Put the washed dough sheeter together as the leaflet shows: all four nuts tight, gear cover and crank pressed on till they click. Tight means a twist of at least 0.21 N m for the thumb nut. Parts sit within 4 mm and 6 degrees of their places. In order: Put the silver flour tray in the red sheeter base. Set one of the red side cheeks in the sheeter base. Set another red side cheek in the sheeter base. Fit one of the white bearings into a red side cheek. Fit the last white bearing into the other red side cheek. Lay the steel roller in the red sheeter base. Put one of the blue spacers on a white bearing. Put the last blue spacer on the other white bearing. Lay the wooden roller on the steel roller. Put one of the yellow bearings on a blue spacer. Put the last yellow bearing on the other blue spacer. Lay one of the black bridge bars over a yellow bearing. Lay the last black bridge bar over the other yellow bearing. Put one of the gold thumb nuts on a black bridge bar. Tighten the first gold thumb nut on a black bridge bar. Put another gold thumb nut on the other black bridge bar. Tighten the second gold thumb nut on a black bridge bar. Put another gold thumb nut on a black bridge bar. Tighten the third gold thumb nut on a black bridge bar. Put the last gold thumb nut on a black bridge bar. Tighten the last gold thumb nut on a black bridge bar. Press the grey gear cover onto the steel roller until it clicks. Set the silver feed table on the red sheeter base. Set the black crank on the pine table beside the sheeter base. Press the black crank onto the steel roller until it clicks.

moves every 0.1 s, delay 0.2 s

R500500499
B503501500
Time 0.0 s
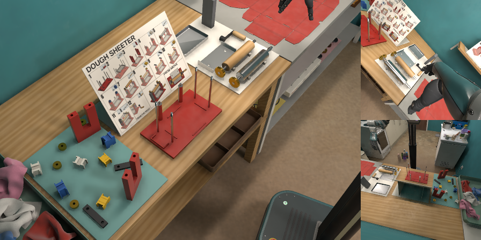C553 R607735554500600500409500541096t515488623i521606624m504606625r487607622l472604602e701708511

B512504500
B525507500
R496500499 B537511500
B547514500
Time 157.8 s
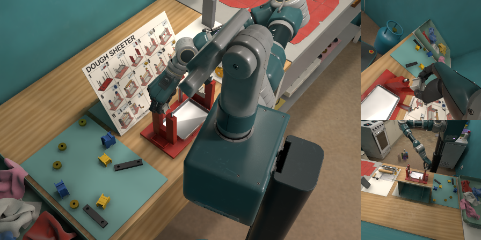C553 R482757457489598518435507424023t515528625i523565626m507566625r490542556l478542551e575675479

hold
hold
R500501498500499500500
R500503497
R500505496500499499500
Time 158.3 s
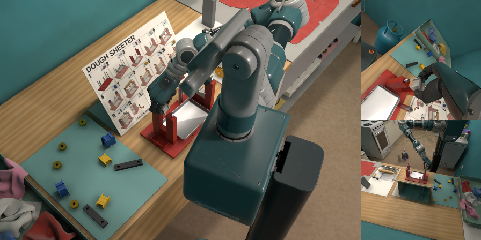C553 R482757457489598519435507424023t515528625i523565626m507566625r490542556l478542551e574675479

R500504496
R500503497
R499503498
R499503499
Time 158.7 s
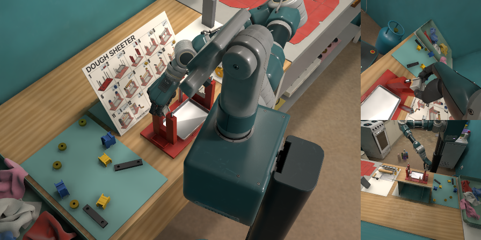C553 R482759456490598518436507424023t515528625i523565626m507566625r490542556l478542551e573676479

R500502500
R501500501
R501500501
R501500501500500501500
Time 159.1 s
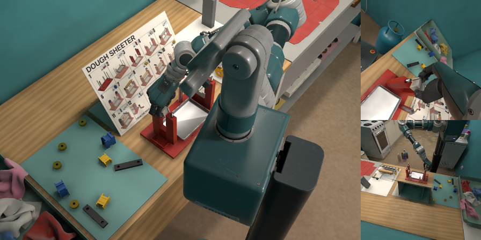C553 R482760456489598518436507423022t515528625i523565626m507565625r490542556l478542551e573677480

R502501500499500504500
R503501500498500508500
R504501500498501510500
R504502499497501510500
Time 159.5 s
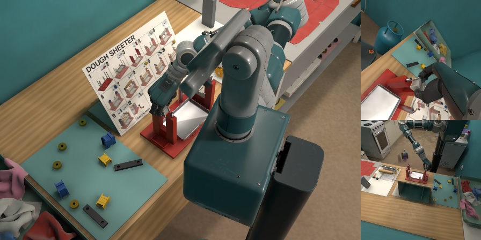C553 R482760457486598517436504423022t515528624i523565626m507566625r490542556l478542551e574676479

R503502498497501509500
R503502498498500508500e509500495
R502502498498500507500
R502502499498500506500
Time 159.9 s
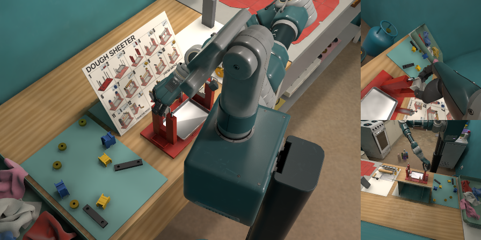C553 R483760457475596514435494424022t514528624i523565626m507566625r490542556l478542551e578673477

R501504499
R500506498t504519494i499490497
R499506497500500501500
R499504497
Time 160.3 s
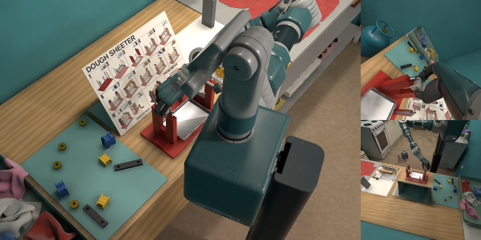C553 R484762457467594512436487424023t514528624i523565626m507566625r490542556l478542551e581674476

R500504497500500500500
R500504497
hold
hold
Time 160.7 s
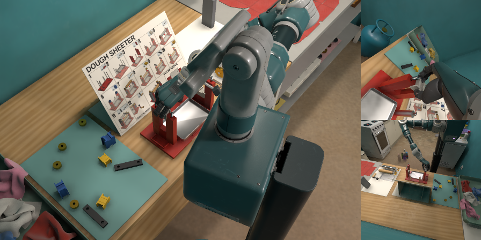C553 R484764457466593512436487424023t515528624i524565626m507566625r490542556l478542551e579675476

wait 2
R500502498
R500505498
R500506498
R500505498
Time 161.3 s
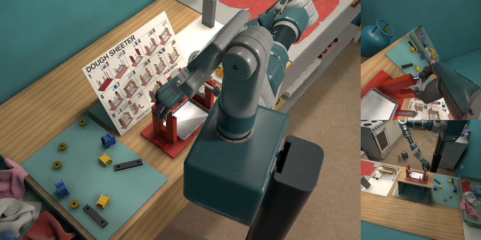C553 R484765457467594512436487424023t515528624i524565626m507566625r490542556l478542551e579675477

R499505497
R499506497
R499506498
R499505498
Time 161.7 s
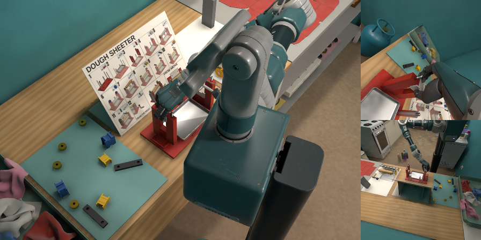C553 R484768457467594512436487424023t515527624i524564626m507566625r490542556l478542551e578676477

R499505498
R500505498
R500505498
R500505498
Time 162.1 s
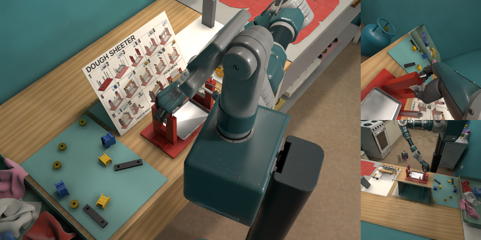C553 R484770457467594512436487424023t515527624i524564625m507565625r490542556l478542551e576677478

R499505498
R499505498
R499503498
hold
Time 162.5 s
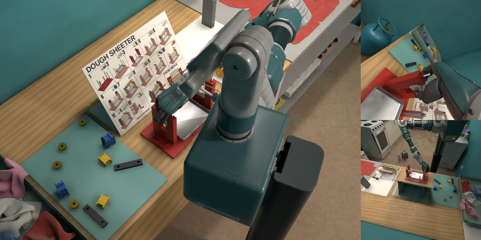C553 R484773457467594512436487424023t515527624i524564625m507565625r490542556l478542551e575678479

hold
Rt501517496i499491498m499493498
Rt501508498i500496499m500497499
Rt500499500i500501500m501500500
Rm500501500
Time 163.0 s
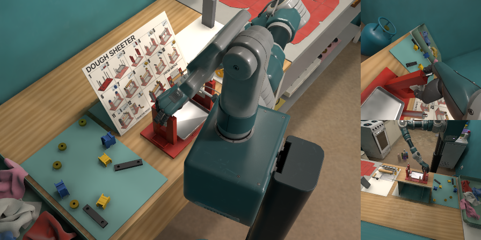C553 R484774457467594512436487424023t515527625i524564626m507565625r490542556l478542551e574678479

Rt500499500i500502500m500502500
Rt500499500i500502500m500503500
Rt500497500i500504500m500504500
Rt500492500i500509500m500508500r500499502l501498502
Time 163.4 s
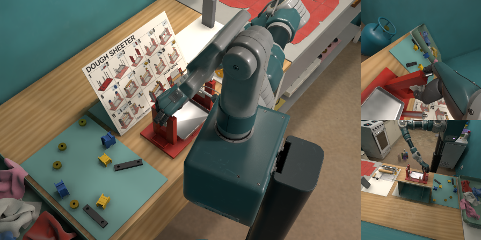C553 R484774457467594512436487424027t515524625i524566626m507567625r490542556l478542551e574678479

Rt500494500m499506500r500498506l500499503
Rr500500505l501498506
Rr500499503
Rr500500502l500500503
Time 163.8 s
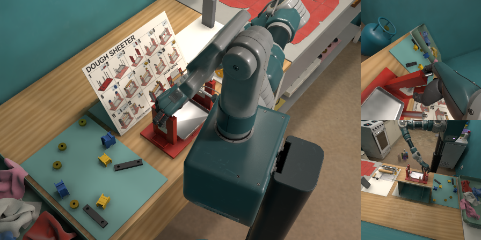C553 R483774457467594512436487424042t515518625i524575626m507575625r490541560l478540554e574678479

Rr500500502l500500502
Rt500501500r500500502l500500502
Rr500500502
Rr500500502
Rr500500502
Rr500499501
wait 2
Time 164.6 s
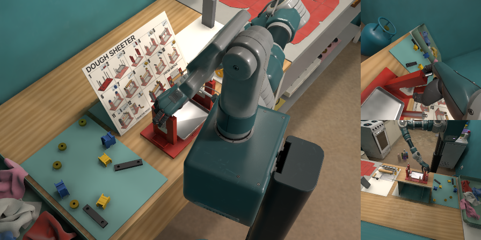C553 R484774457467594512436487424042t515518625i524576626m506575625r490541565l479539559e574678479

hold
R499499498
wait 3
R501491499
R501482499
R501472498
R501465496
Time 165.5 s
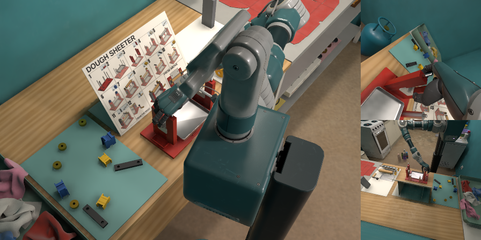C553 R483773457467594512436487424042t515518625i524576626m506575625r490540566l479539559e574678479

R500462497
R500463497
R499470498
R499478499
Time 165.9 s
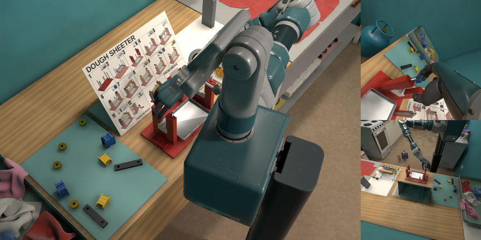C553 R484760457467593512436487424042t515518625i524576626m506575625r490540566l479539559e581673476

R499488499
hold
hold
hold
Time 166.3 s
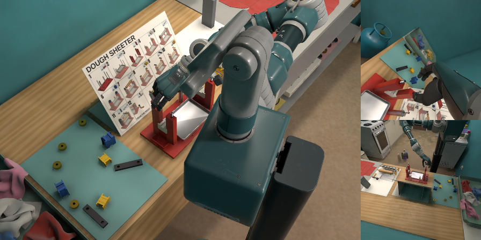C553 R484751457467593512436487424042t515518625i524576626m506575625r490540566l479539559e585671473

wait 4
R504496504500502500500
R510492510499505499500
R519489517499508499500e522494483
R524488522498510498500t500499500i500501500m500502500
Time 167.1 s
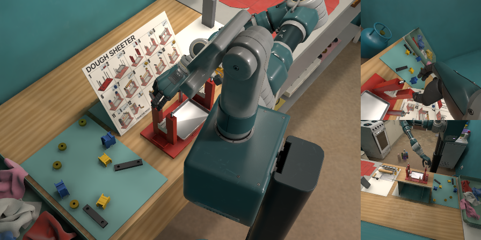C553 R484751457467594512436487424042t515518625i524576626m506575625r490540566l479539559e585670473

R528491527497513498500
R530496530497516498500t500498500i500502500m500502500
R532499531497518499500t500498500
R533501531496518499500t500498500i500502500m500501500
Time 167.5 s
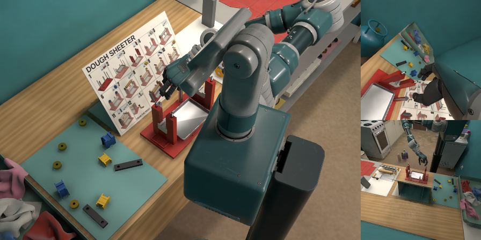C553 R493746466471595513425486435043t515518625i524576626m506577625r490540566l479539559e594667465

R533501530496518498500t500498500m500501500
R532501530496518498500t500498500i500502500m500502500
R532501531496519498500t500498500m500502500
R532502532496519499500t500498500i500502500m500502500
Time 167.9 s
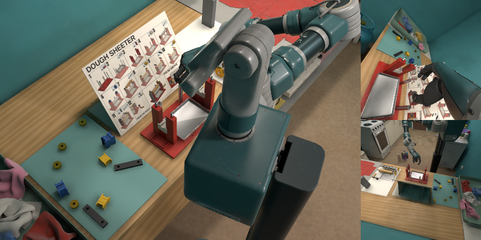C553 R506747480476596515412485456047t515516625i524578626m506578625r490540566l479539559e603665456

R533501533496518498500t500498500m500502500
R533501533497518498500t500498500i500502500m500502500
R533500532497518498500t500498500
R532500531497518498500t500498500i500502500m500502500
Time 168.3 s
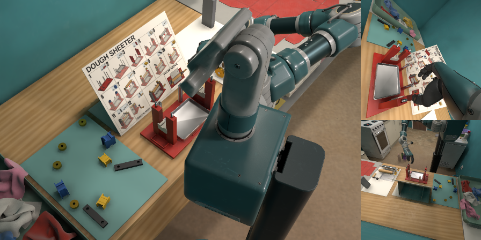C553 R519747493482597515403485481052t515514625i524580626m506580625r490540566l479539559e608665450

R532501530496518498500t500498500i500502500
R532503529496518499500t500498500i500502500m500502500
R533508529497517499500e503511497
R534513530497516500500t500498500i500502500m500502500e504522498
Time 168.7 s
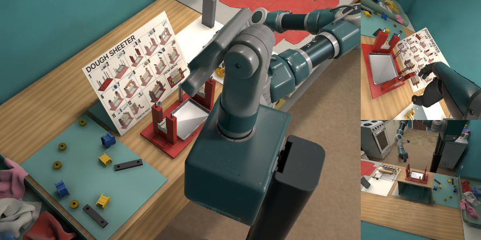C553 R533748506488598513401487507056t515511625i524582626m506583625r490540566l479539559e609664447

R534518530497516500500e502525501
R534521529497515501500t500498500i500502500m500502500
R532523528498515500500e498525506
R532522528498515500500t500498500i500502500m500502500
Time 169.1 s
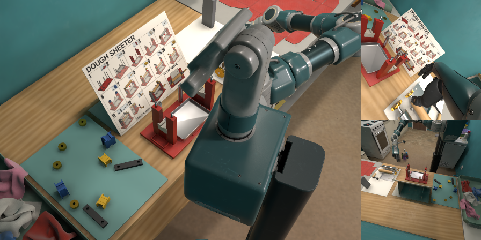C553 R545751517490599511405488527060t515510625i524584626m506584625r490540566l479539559e611670446

R533522528497515500500m500501500
R535522528497515501500t500498500m500501500e493529508
R534522528498515501500m500501500e492532508
R532523525498514500500e490533509
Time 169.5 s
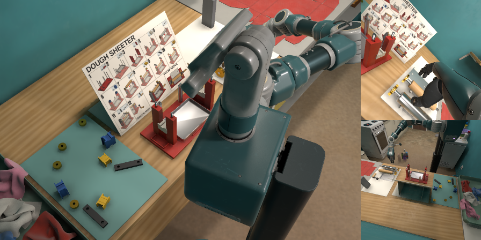C553 R560762530491599508414488549064t515508625i524586626m506586625r490540566l479539559e610679448

R523526519499510499500e487534510
R513529514e484539509
R506529508e483538508
R503524505e484532507
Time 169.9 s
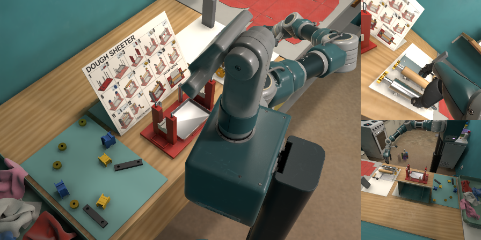C553 R573772541492599506424490565066t515506625i524587626m506587625r490540566l479539559e606691451

R501514501500500500500e489519505
Re494509504
hold
hold
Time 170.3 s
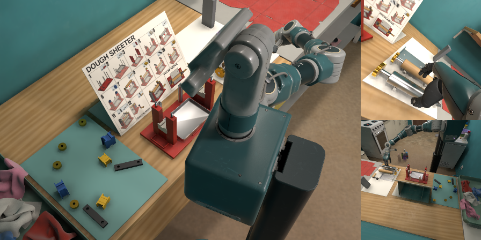C553 R575782544492599507425490565066t515506625i524587626m506587625r490540566l479539559e601703452

hold
hold
R499500500
R498503500
R498505500
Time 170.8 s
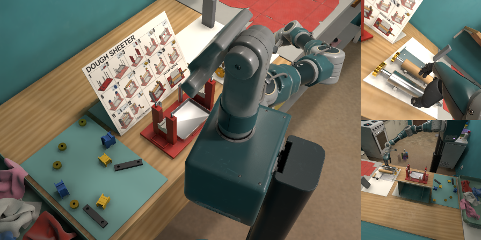C553 R575782544492599506425490565066t515506625i524587626m506587625r490540566l479539559e601703452

R498505500e492512503
R498505500e492512503
R498505500e492511503
R499505500500500499500e492509504
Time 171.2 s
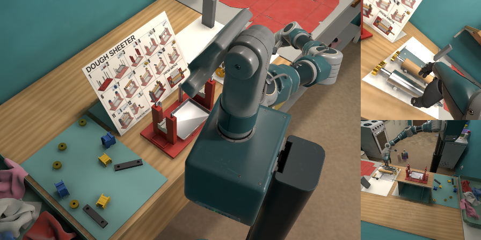C553 R575784544492599506425490565066t515506625i524587626m506587625r490540566l479539559e600705453

R498504500e492509503
R498504499
R498505499
R499505500
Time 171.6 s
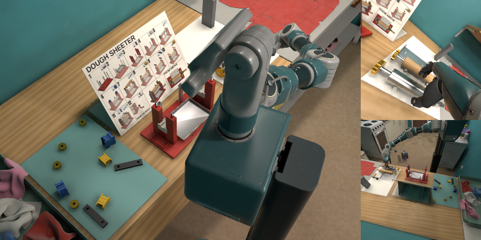C553 R574786545492599506425490565066t515506625i524587626m506587625r490540566l479539559e598709453

R498504500
R498504500e491510504
R498505500e490511503
R498505500e490510504
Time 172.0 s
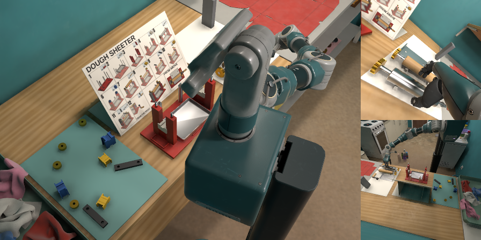C553 R574788545492599506425490565066t515506625i524587626m506587625r490540566l479539559e597711454

R498504500e491507505
R499504499e491507505
R498505499e490508504
R498505499
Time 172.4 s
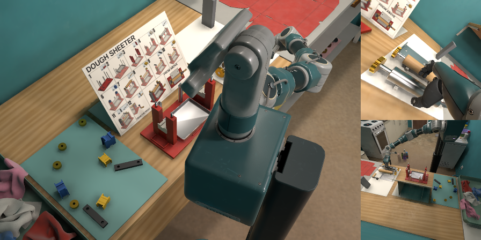C553 R574791546492600506425490565066t515506625i524587626m506587625r490540566l479539559e594714454

R498506498
R499505498
R499505498
R498505498e490509503
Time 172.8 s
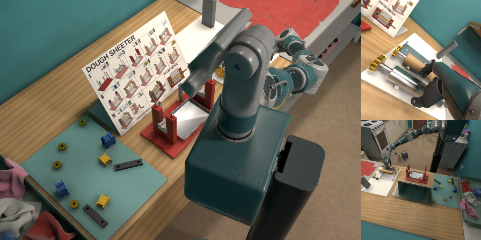C553 R574793546492599506425490565066t515506625i524587626m506587625r490540566l479539559e592716454

R498505499e488510503
R499506498
R498504499
R499503498
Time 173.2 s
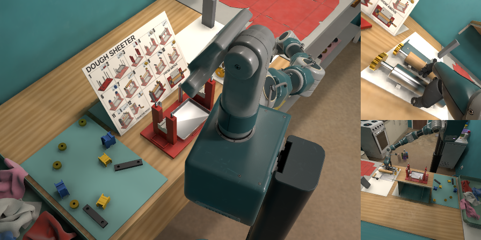C553 R573796546492600506425490565066t515506625i524587626m506587625r490540566l479539559e590719454

hold
hold
hold
hold
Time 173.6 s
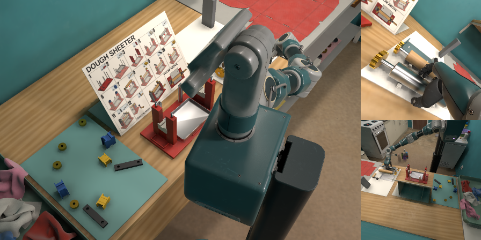C553 R573798546492600506425490565066t515506625i524587626m506587625r490540566l479539559e589720455

hold
R498498499
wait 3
Rt500503500i500496500m500495500
hold
Ri500496500m500495500
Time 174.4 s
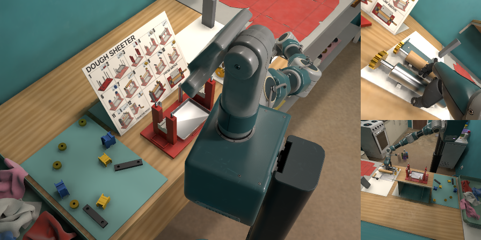C553 R573797546492600506425490565066t515506625i524587626m506587625r490540566l479539559e589720455

Rt500503500i500496500m500495500
Rt500503500i500495500m500495500
Rt500503500i500495500m500495500
Rt500503500i500495500m500495500
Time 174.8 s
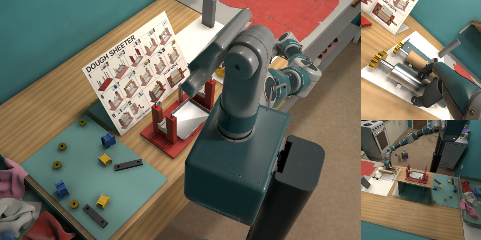C553 R573797546492600506425490565057t515509625i524582626m506581625r490540566l479539559e589720455

Rt500504500i500494500m500495500
Rt500504500i500494500m500495500
Rt500504500i500494500m500495500
Rt500505500i500493500m500500499
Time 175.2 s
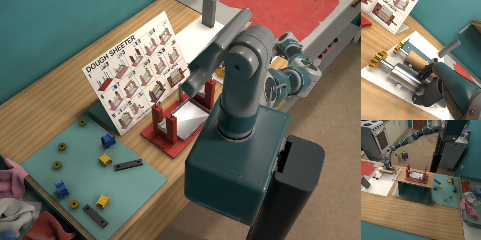C553 R573797546492600506425490565046t515513625i524575626m506574625r490540566l479539559e589720455

Rt500501500i500493500m500502500
Rt501508499i499495499m500496499
Rt502523495i498489497m500488497r500501498l500500498
Rt503537489i497482494m499482494r500500497l501500497
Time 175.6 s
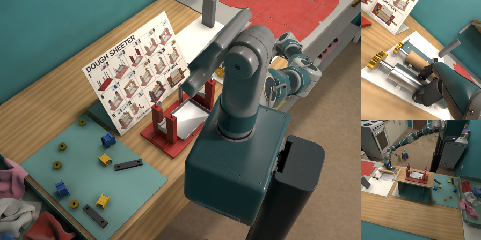C553 R573797546492599506425490565040t515516625i524570626m506573625r490540566l479539559e589720455

Rt504540486i497480493m499482493r500500497
Rt504541485i497478492m499480492r500500497l501501497
Rm499481493r500500497
Rr500500497l500500498
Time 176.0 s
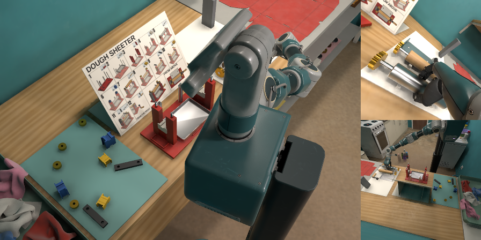C553 R573798546492600506425490565036t515518624i524569626m506569625r490540564l479539557e589720455

R499497498r500500497l500500498
hold
Rr500501497l500501498
hold
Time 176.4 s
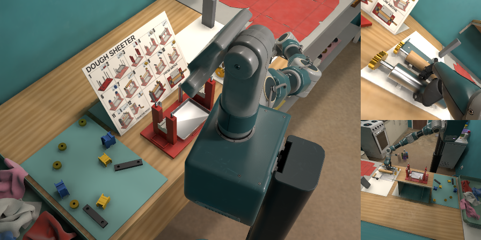C553 R573798546492600506425490565035t514519624i523569626m505569625r490540560l479540554e589720455

hold
R499496499r499501499l500501499
Re494503503
R499494499
R499492498r500502499
